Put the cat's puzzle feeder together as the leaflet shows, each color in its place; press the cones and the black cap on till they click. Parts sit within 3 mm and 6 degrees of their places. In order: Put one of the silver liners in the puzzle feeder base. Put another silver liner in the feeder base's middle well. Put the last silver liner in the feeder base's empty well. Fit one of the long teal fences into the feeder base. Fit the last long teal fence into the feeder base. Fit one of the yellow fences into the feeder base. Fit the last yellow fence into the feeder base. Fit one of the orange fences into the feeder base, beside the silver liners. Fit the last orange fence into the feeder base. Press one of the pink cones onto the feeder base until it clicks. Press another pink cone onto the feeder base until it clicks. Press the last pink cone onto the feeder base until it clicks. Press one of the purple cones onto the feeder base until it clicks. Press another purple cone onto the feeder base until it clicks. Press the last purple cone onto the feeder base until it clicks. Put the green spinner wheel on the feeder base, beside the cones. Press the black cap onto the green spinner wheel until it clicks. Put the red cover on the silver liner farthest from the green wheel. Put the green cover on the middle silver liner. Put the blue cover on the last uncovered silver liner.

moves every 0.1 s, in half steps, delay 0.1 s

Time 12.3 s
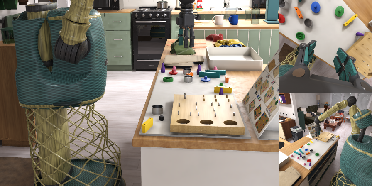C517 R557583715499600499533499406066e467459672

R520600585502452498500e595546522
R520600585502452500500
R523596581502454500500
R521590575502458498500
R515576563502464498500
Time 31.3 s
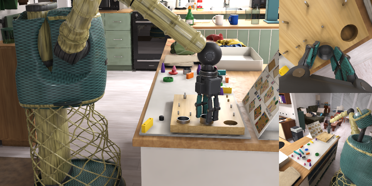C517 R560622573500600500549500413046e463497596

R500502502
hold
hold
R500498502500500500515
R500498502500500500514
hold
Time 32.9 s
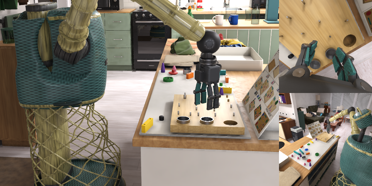C517 R561612586500600500549500413061e461489602

R507504626e530468555
R504502634e529468561
R502500640e529468565
R502500638e529470567
R504500636e531474567
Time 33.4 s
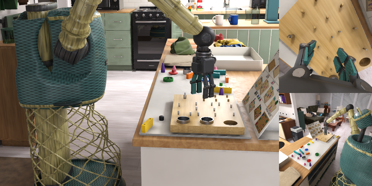C517 R562613625500600500549500413066e470478623

R504500632e531478567
R501502630e531480569
R500502634e531482573
R502504640e535486580
R506502642e535488582
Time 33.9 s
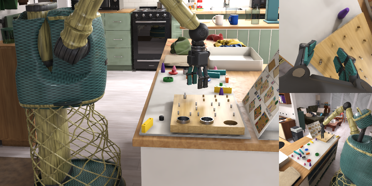C517 R562613657500600499549499413066e477473640

R506500638e531492579
R506500636
R506502634
R506506636
R506508638
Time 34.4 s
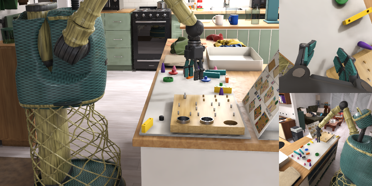C517 R564614698500600499549500413066e487470670

R508506640
R512502641
R512500639e525516581
R510502637e521520577
R508502632
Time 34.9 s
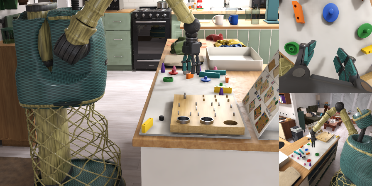C517 R566616736500600499549500413066e493474695

R506504634
R506500632
R504496632e517528567
R505494620e524532541
R504500600e533534523
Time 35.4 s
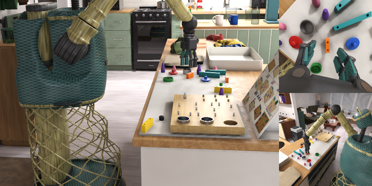C517 R567616773500600499549500413066e498481715

R505506576e536534507
R502510552e534532497
R499516530e526526495
R497522514
R498522506
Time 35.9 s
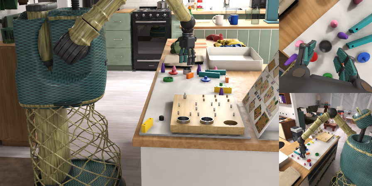C517 R568619788500600500549500413066e505489716

R500514500
hold
R500500498
hold
hold
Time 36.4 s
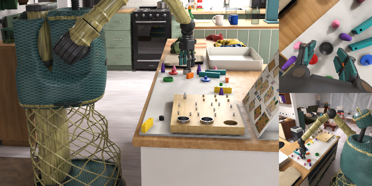C517 R567621789500600500549500413066e506489717

hold
hold
R500500498
hold
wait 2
R502506500
